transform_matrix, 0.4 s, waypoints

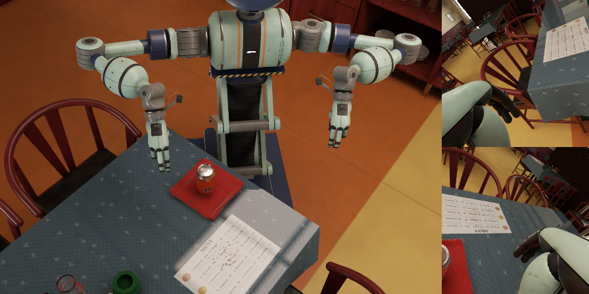R 475 -333 203, -1 1 -100, 100 0 -1, 90, tips 15 -6 125, 24 100 125, 6 100 125, -10 40 66. L 423 249 182, 1 1 -100, -98 18 -1, 59, tips 15 -10 124, 24 -84 126, 6 -84 126, -10 -40 66. Camera 1411 -251 1384, -63 7 -78, 10 99 1
right matrix: -0.003 1.000 -0.012 0.475 1.000 0.003 0.010 -0.333 0.010 -0.012 -1.000 0.203; gripper: 0.090; thumb: 0.015 -0.006 0.125; index: 0.024 0.100 0.125; middle: 0.006 0.100 0.125; ring: -0.010 0.040 0.066
left matrix: -0.178 -0.984 0.008 0.423 -0.984 0.178 0.007 0.249 -0.009 -0.007 -1.000 0.182; gripper: 0.059; thumb: 0.015 -0.010 0.124; index: 0.024 -0.084 0.126; middle: 0.006 -0.084 0.126; ring: -0.010 -0.040 0.066

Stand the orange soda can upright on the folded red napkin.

right matrix: 0.101 0.995 -0.008 0.472 0.995 -0.101 0.007 -0.422 0.006 -0.009 -1.000 0.203; gripper: 0.091; thumb: 0.015 -0.005 0.125; index: 0.024 0.099 0.125
left matrix: -0.178 -0.984 0.008 0.424 -0.984 0.178 0.007 0.249 -0.009 -0.007 -1.000 0.182; thumb: 0.015 -0.009 0.124; ring: -0.010 -0.040 0.065
